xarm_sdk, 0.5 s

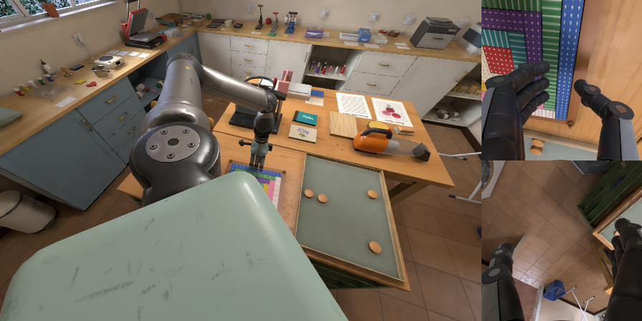R 389 -358 443, 0 0 -100, 0 100 0, 126, tips 0 -75 145, 23 74 147, 0 74 147, -23 74 147. L 374 472 72, -9 -11 -99, 65 75 -14, 32, tips 0 26 145, 23 -24 147, 0 -24 147, -23 -24 147. Base. Head 64 52. Camera 84 68 727, 27 55 -79, 90 -44 0
right.set_servo_cartesian([389.4, -357.8, 442.8, 180.0, -0.1, 180.0])
right.set_gripper_position(850)
right.move_thumb(0.0, -75.3, 145.1)
right.move_index(23.0, 73.6, 146.7)
right.move_middle(0.0, 73.6, 146.7)
right.move_ring(-23.0, 73.6, 146.7)
left.set_servo_cartesian([374.0, 472.4, 72.0, -171.9, 0.0, 139.0])
left.set_gripper_position(214)
left.move_thumb(0.0, 25.6, 145.2)
left.move_index(23.0, -23.5, 146.6)
left.move_middle(0.0, -23.8, 146.8)
left.move_ring(-23.0, -23.7, 147.0)
base.move(0.0, 0.0, 0.0)
head.move(63.8, 51.9)

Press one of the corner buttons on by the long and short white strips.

right.set_servo_cartesian([389.8, -357.1, 442.8, 180.0, -0.1, 180.0])
left.set_servo_cartesian([407.8, 429.7, 72.8, -172.8, 0.1, 138.5])
left.set_gripper_position(261)
left.move_thumb(0.0, 30.6, 145.2)
left.move_index(23.0, -28.5, 146.5)
left.move_middle(0.0, -28.8, 146.8)
left.move_ring(-23.0, -28.7, 147.0)
head.move(63.7, 51.9)
